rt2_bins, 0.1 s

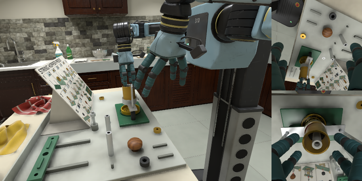R 407 -10 174, -5 12 -99, -16 98 13, 59, tips 19 -38 131, 19 38 131, -19 38 131, -19 -37 131. L 315 279 250, 13 -22 -97, 85 52 0, 112, tips 18 66 131, 19 -66 131, -19 -66 131, -19 66 131. Base. Camera 398 680 377, -3 -94 -34, -100 5 -4

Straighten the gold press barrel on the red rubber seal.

0 128 128 126 128 128 128 119 128 128 128 128 128 128 128 128 128 128 128 128 128 128 128 128 128 128 0 128 128 128 128 128 128 128 128 128 128 128 128 128 128 128
